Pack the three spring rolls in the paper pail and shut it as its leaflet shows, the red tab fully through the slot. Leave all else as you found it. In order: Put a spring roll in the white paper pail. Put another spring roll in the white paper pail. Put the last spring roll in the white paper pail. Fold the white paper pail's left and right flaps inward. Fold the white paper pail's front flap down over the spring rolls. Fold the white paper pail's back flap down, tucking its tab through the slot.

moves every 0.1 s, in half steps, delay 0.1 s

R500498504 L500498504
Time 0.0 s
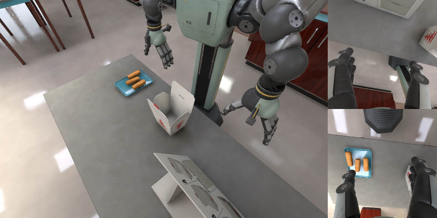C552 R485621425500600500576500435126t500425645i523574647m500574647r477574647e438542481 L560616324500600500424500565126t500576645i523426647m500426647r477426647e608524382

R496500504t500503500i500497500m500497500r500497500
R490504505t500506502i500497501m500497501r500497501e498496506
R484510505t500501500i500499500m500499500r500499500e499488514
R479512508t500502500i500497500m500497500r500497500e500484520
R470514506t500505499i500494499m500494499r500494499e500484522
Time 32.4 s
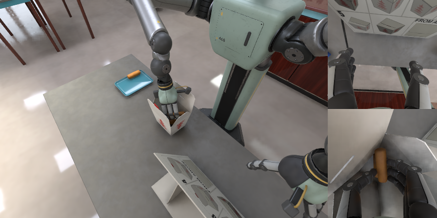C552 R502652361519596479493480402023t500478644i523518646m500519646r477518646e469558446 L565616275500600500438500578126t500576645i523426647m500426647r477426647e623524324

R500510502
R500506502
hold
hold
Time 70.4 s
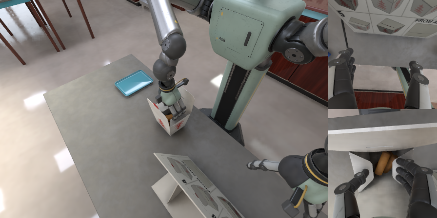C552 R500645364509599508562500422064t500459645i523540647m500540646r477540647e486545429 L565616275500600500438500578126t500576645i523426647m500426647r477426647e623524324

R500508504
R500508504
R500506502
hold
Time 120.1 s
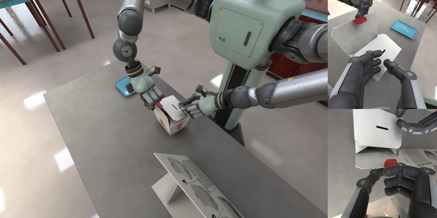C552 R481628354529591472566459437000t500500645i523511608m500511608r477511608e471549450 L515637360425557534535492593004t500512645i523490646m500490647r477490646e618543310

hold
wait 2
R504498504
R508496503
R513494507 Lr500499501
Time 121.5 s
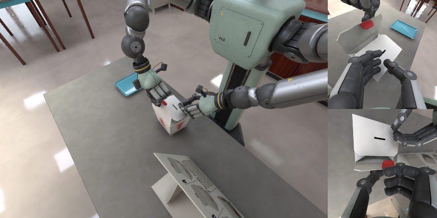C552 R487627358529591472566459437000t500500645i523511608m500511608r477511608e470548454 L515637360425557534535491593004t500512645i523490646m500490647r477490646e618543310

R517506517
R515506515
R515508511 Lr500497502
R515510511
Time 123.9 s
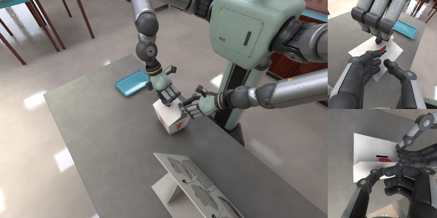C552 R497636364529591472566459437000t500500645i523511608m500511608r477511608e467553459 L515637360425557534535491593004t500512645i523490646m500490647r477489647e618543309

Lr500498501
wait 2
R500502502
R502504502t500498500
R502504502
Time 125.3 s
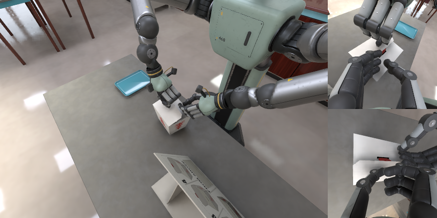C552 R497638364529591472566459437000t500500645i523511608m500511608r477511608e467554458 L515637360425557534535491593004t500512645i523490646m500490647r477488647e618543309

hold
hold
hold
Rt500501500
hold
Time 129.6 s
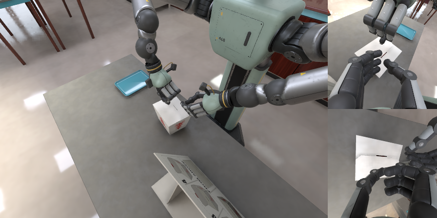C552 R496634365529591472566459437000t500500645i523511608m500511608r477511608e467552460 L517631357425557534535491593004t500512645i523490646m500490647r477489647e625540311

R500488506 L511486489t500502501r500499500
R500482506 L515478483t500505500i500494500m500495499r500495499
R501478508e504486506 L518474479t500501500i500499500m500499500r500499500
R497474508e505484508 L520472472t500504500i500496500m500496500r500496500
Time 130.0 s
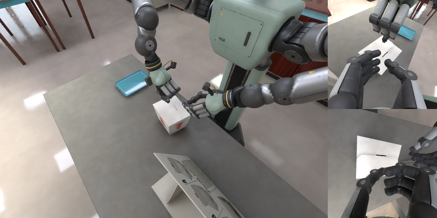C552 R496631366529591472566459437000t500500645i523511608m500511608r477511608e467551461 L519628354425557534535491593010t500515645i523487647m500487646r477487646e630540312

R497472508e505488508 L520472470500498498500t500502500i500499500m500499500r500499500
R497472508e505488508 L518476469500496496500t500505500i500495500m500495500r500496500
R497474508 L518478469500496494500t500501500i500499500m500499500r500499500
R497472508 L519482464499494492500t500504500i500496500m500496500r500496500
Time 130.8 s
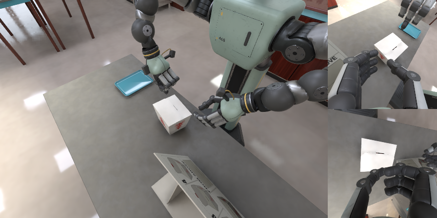C552 R495619369528592472565460436000t500500645i523511608m500511608r477511608e470544466 L528620337429565527525487596023t500521645i523481647m500480647r477480647e648537319

R496484520504502504500 L519488460501486486500t500501500i500499500m500499500r500499500
R494484523504504506500 L521488462499486486500t500504500i500496500m500496500r500496500
R492484525506504506500 L523488462499488486500t500501500i500499500m500499500r500499500
R494486527506504506500 L521488460501488486500t500504500i500496500m500496500r500496500
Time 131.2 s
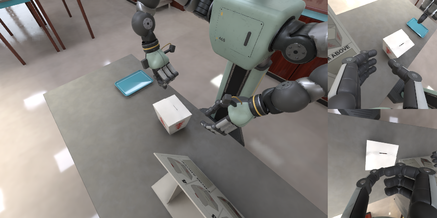C552 R493616373525593475565465433000t500500645i523511608m500511608r477511608e471542468 L532618329433571521515485598027t500523645i523478647m500478647r477478647e650534322

R494490527506504506500 L519490460501488486500t500501500i500499500m500499500r500499500e491476517
R492490527509504507500 L519490462499488486500t500504500i500496500m500496500r500496500
R492490525509502507500 L517488465499488486500t500501500i500499500m500499500r500499500
R496488526506502506500 L517490465501486486500t500504500i500496500m500496500r500496500
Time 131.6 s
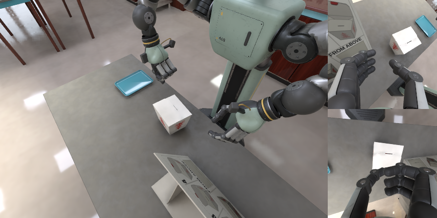C552 R491614378520596479565471429000t500500645i523511608m500511608r477511608e472539469 L537617321439577516505484599033t500526645i523475647m500475647r477475647e650529327

R496488526506504506500 L519492462501488486500t500501500i500499500m500499500r500499500
R494486525507504508500e514478503 L521492462501488486500t500504500i500496500m500496500r500496500
R492486525509504507500 L521490462501488486500t500501500i500499500m500499500r500499500e488490505
R492486525508504505500 L521490460499488486500t500504500i500496500m500497500r500496500e488494501
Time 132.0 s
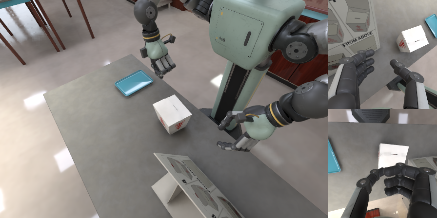C552 R490612384514598484564479426000t500500645i523511608m500511608r477511608e475534471 L542615311447584511492482598039t500529645i523472647m500472647r477472647e649525329

R492488525506504506500 L519492458499488486500t500501500i500500499m500500499r500499500e486498497
R492490527507504508500 L519492460501486486500t500504500i500497500m500497500r500497500e484494497
R494490527509504507500 L519492462501486486500t500501500i500499500m500499500r500500499e484496497
R496488524506504506500 L518490467499488486500t500504499i500496500m500496500r500497499e480494498
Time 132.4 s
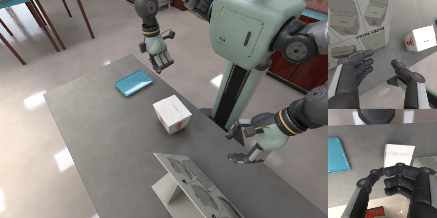C552 R488610388510599488563485424000t500500645i523511608m500511608r477511608e477532472 L546614303454588507482483597042t500531645i523471647m500471646r477470647e647525329

R496490522506502506500e516482503 L516492469499490488500t500501499i500499500m500499500r500499500e481498493
R495492518504502504500e516482499 L512494475499492490500t500504500i500496500m500496500r500496501e483498493
R499494512504502504500 L511496483500494494500t500507500i500494500m500494500r500493500e486496497
L506498494500498496500t500510500i500490500m500490500r500491500e490496501
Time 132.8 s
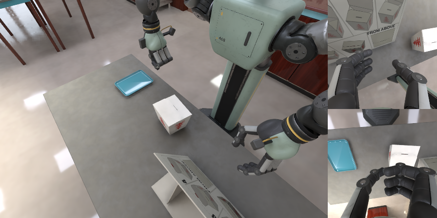C552 R487608392506600492562490422000t500500645i523511608m500511608r477511608e480528473 L549613296461592504474485595048t500533645i523468647m500468647r477468647e645524329

Lt500512500i500489500m500489500r500489500e492498499
L500498504500500500500t500512500i500488500m500488500r500488500
Lt500513500i500488500m500488500r500488500
Lt500513500i500488500m500488500r500488500
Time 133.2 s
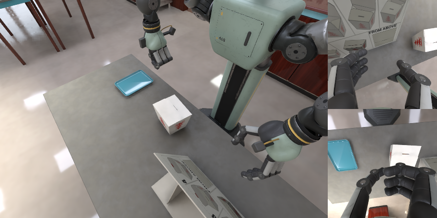C552 R487608392505600493562491422000t500500645i523511608m500511608r477511608e480527473 L549613295462592504474485595073t500546645i523455647m500455647r477455647e644524329

Lt500513500i500488500m500488500r500488500
Rt500495502i500501505m500501505r500501505 Lt500514500i500488500m500488500r500488500
Rt500476507i500511523m500511523r500511523 Lt500513500i500488500m500488500r500488500
Rt500457508i500536538m500536538r500536538 Lt500512500i500489500m500488500r500489500
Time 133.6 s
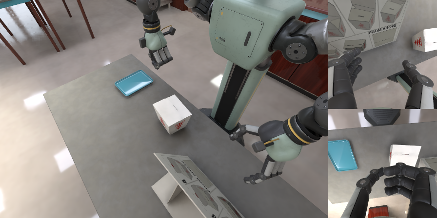C552 R487608392505600493562491422001t500495647i523513616m500513616r477513616e480527473 L549613295462592504474485595106t500562645i523439647m500439647r477439647e644524329

Rt500438500i500553532m500553532r500553532 Lt500511500i500489500m500489500r500491500
Rt500444494i500547516m500547516r500548516 Lt500509500i500492500m500492500r500492500
Rt500461492 Li500495500m500495500r500494500
Rt500478493 Lt500504500
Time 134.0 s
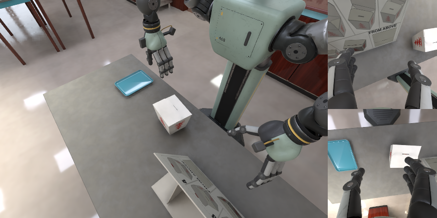C552 R487608392505600493562491422108t500439650i523564648m500564648r477564648e480527473 L549613295462592504474485595126t500573645i523427647m500427647r477428647e644524329

Ri500507498m500507498r500507498
Ri500505499m500505499
hold
Rr500501500
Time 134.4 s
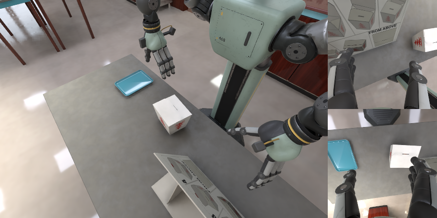C552 R487608392505600493562491422126t500425645i523574647m500574647r477574646e480527473 L549613295462592504474485595126t500576645i523426647m500426647r477426647e644524329

hold
hold
hold
hold
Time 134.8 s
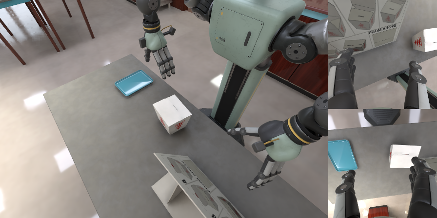C552 R487608392505600493562491422126t500424645i523574647m500574647r477574647e480527473 L549613295462592504474485595126t500576645i523426647m500426647r477426647e644524329

hold
hold
hold
hold
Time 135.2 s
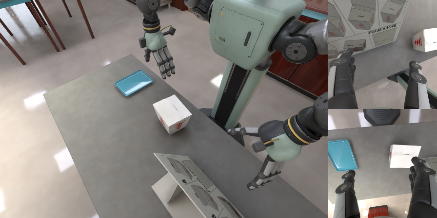C552 R487608392505600493562491422126t500424645i523574647m500574647r477574647e480527473 L549613295462592504474485595126t500576645i523426647m500426647r477426647e644524329

hold
hold
hold
hold
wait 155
done
